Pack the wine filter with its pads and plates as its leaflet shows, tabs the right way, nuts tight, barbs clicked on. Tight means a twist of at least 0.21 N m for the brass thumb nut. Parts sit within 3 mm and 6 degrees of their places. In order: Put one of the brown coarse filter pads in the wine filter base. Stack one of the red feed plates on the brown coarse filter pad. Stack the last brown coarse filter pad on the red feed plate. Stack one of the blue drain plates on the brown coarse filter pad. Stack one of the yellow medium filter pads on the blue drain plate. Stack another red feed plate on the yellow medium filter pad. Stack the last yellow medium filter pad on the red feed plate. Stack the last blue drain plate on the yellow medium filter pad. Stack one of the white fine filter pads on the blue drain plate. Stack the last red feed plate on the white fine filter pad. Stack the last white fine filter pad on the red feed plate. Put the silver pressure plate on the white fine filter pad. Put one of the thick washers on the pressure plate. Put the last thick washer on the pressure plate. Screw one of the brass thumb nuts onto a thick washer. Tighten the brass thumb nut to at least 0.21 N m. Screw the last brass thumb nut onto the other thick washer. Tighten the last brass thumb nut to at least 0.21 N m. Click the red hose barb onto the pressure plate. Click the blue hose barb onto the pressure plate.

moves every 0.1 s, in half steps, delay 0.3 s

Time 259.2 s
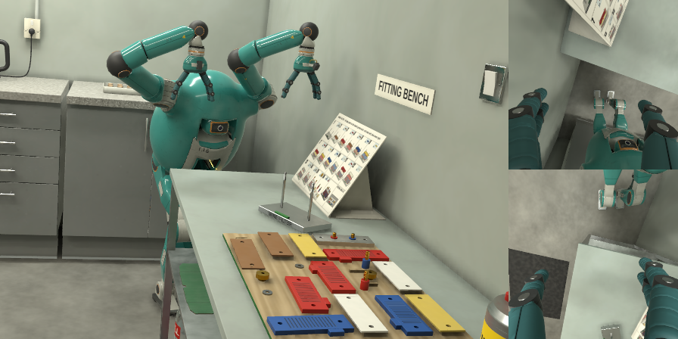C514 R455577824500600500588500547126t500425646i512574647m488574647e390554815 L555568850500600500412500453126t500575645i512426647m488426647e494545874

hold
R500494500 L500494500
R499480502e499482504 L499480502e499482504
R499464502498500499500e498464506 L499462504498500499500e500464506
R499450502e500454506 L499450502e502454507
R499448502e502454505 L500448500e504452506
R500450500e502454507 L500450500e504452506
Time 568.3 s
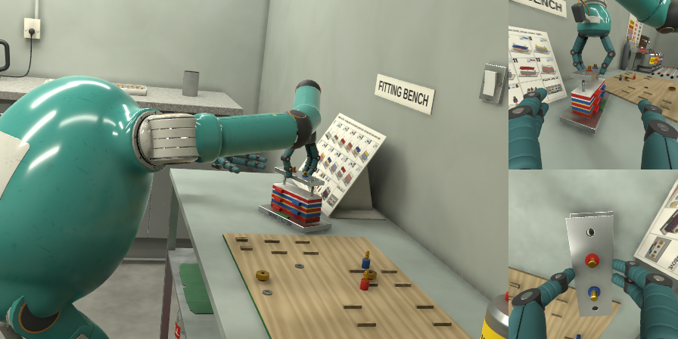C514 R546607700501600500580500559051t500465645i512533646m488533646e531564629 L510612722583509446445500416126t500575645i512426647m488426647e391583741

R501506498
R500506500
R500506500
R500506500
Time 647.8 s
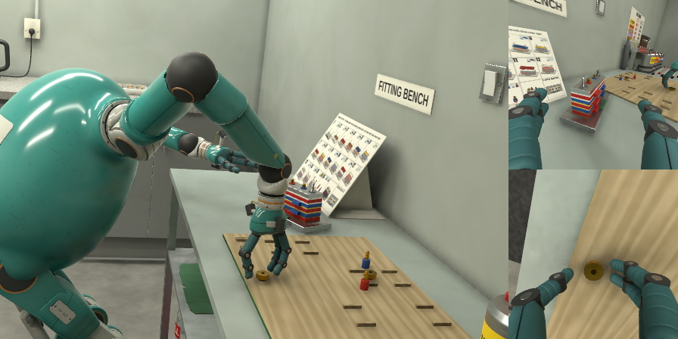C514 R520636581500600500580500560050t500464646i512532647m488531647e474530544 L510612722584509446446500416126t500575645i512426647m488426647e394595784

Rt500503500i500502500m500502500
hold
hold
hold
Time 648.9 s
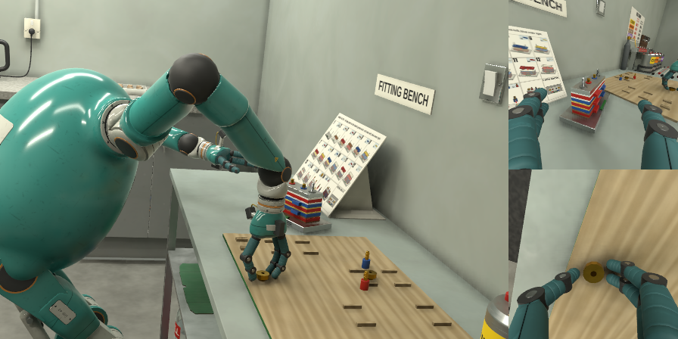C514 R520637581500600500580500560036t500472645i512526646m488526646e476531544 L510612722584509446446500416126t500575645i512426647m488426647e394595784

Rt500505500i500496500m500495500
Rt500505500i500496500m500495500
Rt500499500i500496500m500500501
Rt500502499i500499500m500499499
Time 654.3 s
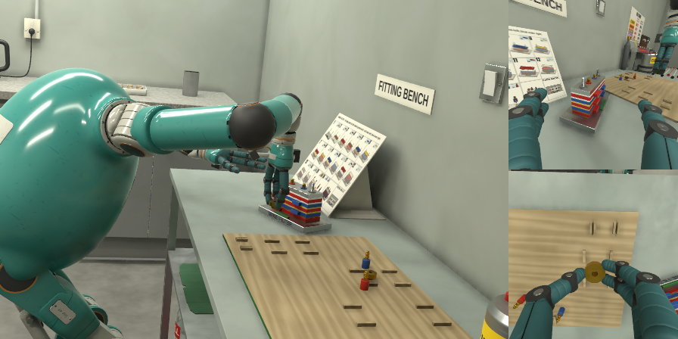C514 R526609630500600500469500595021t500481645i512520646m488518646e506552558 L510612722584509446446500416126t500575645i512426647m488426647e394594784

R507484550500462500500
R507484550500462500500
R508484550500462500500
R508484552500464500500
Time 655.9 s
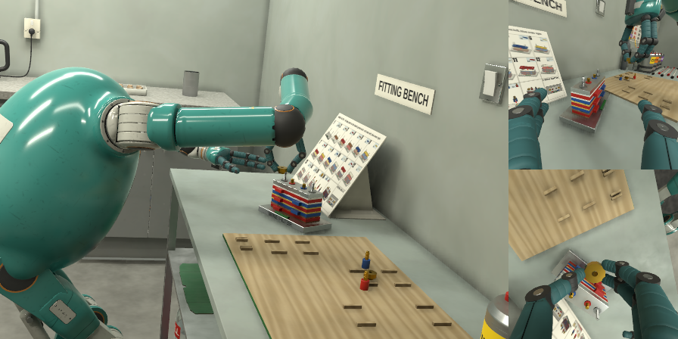C514 R532598675500600500401500513021t500481645i512520646m488518646e524558603 L510612722584509446446500416126t500575645i512426647m488426647e394594784

R508494550501462498500e495486547
R507494550502462501500
R506494552502462501500
R508494552501462498500
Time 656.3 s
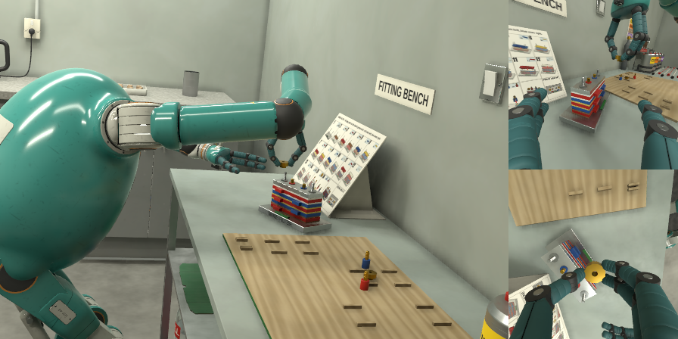C514 R533596686500600500401500485021t500481645i512520646m488518646e524556615 L510612722584509446446500416126t500575645i512426647m488426647e394595784

R508496552501464498500
R506496552500466500500
R505498547500472500500
R507500543501480498500
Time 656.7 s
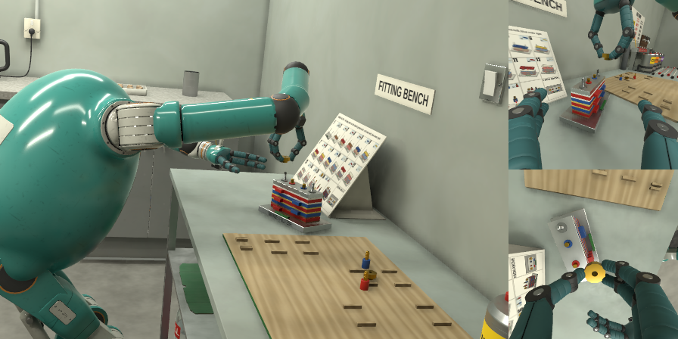C514 R535595697500600500410500457021t500481645i512520646m488518646e522554626 L510612722584509446446500416126t500575645i512426647m488426647e394595784

R505504536501490498500
R503504531
R502504522
R501502513
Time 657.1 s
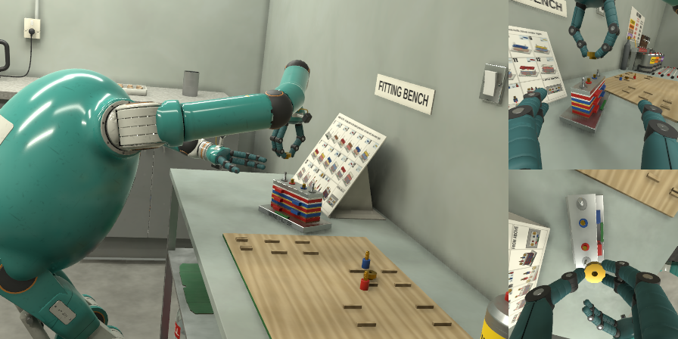C514 R536595708500600500421500439021t500481645i512520646m488518646e518554638 L510612722584509446446500416126t500575645i512426647m488426647e394595784

R502502507
hold
R500500500
hold
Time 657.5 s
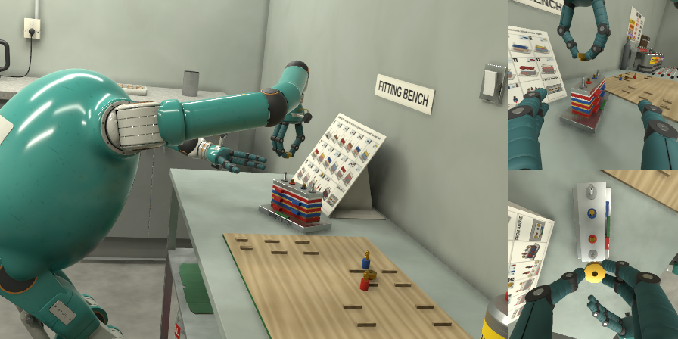C514 R537595713500600500421500438021t500481645i512520646m488518646e516554643 L510612722584509446446500416126t500575645i512426647m488426647e394595784

hold
R501504498
R501510498
R503514499
R503518499
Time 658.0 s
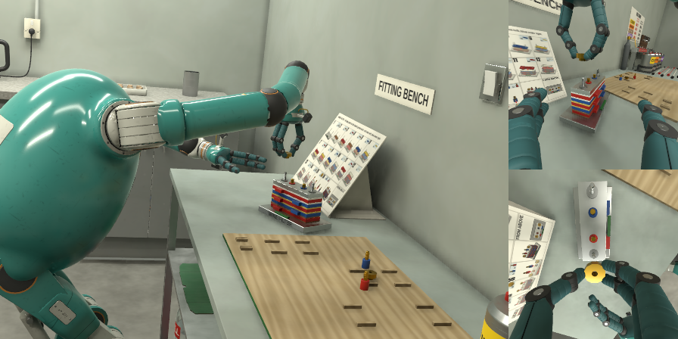C514 R537596713500600500421500438021t500481645i512520646m488518646e516554643 L510612722584509446446500416126t500575645i512426647m488426647e394595784

R505520498
R506522496
R503524497
R503524499
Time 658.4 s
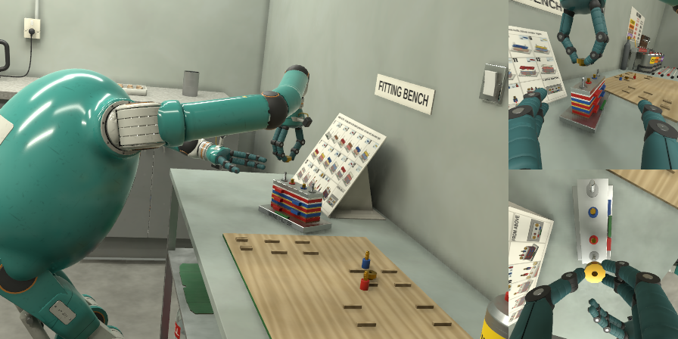C514 R537599713500600500421500438021t500481645i512520646m488518646e516556643 L510612722584509446446500416126t500575645i512426647m488426647e394595784

R500518500e501504496
R498514499499498502500
R498510499
R498510499500500500500
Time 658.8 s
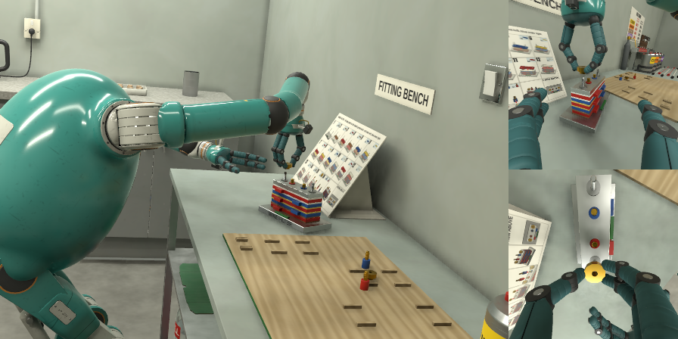C514 R538604712500600500421500438021t500481645i512520646m488518646e517559642 L510612722584509446446500416126t500575645i512426647m488426647e394595784

hold
hold
hold
hold
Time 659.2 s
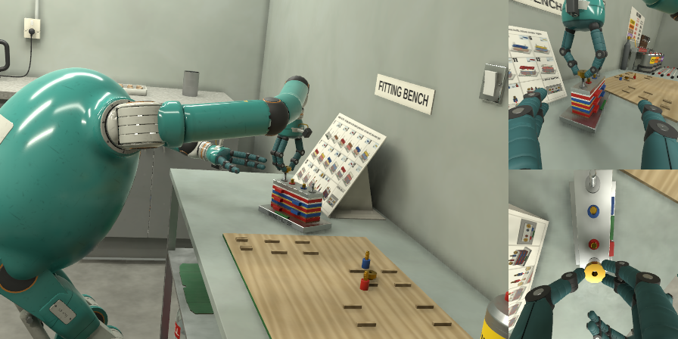C514 R538606712500600500422500438021t500481645i512520646m488518646e517559641 L510612722584509446446500416126t500575645i512426647m488426647e394594784

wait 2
R502498501
hold
R499500502
hold
R500502500
R500502500
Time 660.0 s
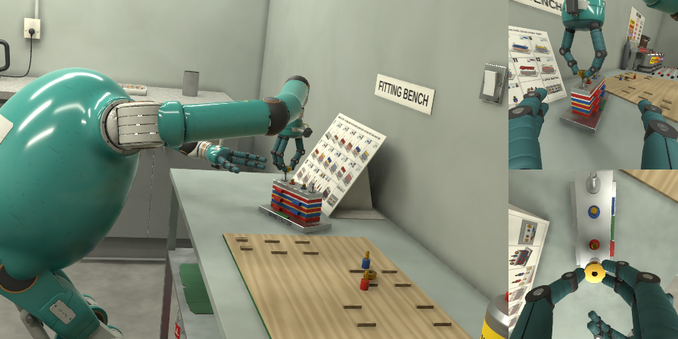C514 R538606712500600500422500438021t500481645i512520646m488518646e517559641 L510612722584509446446500416126t500575645i512426647m488426647e394594784

R500504500
hold
R502502501
hold
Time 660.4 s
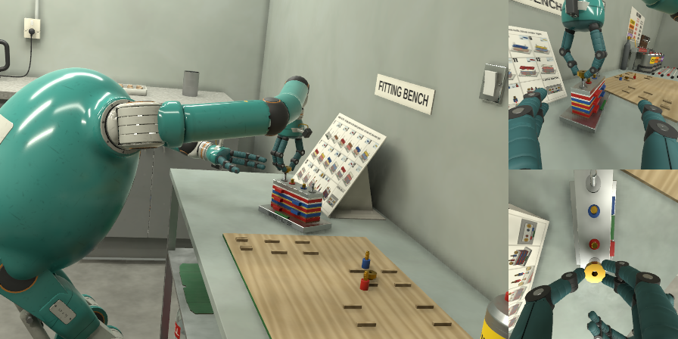C514 R538606712500600500422500438021t500481645i512520646m488518646e517560641 L510612722584509446446500416126t500575645i512426647m488426647e394594784

hold
R500502500
hold
hold
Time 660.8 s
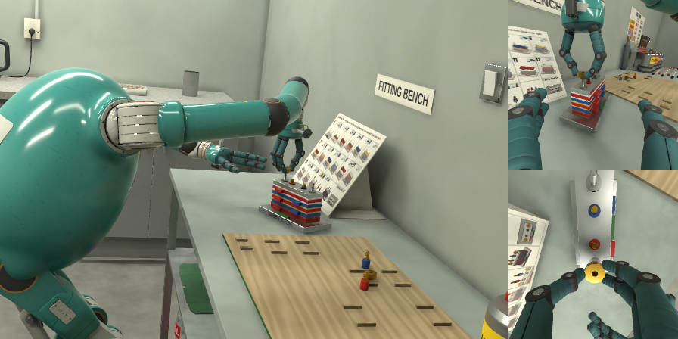C514 R538607712500600500422500438021t500481645i512520646m488519646e517560642 L510612722584509446446500416126t500575645i512426647m488426647e394594784

R500502500
hold
R502502501
R503502499
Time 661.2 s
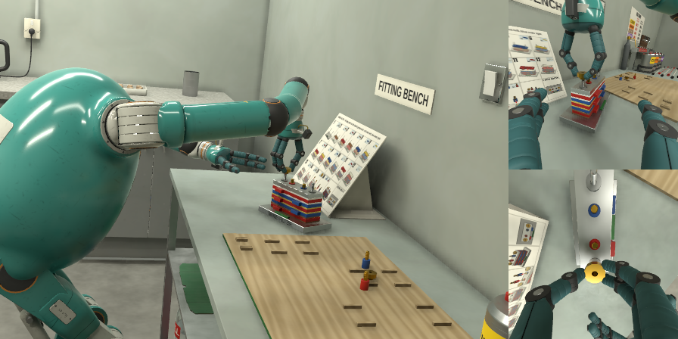C514 R538607712500600500422500438021t500481645i512520646m488519646e517560642 L510612722584509446446500416126t500575645i512426647m488426647e394594784

R501504498
hold
hold
hold
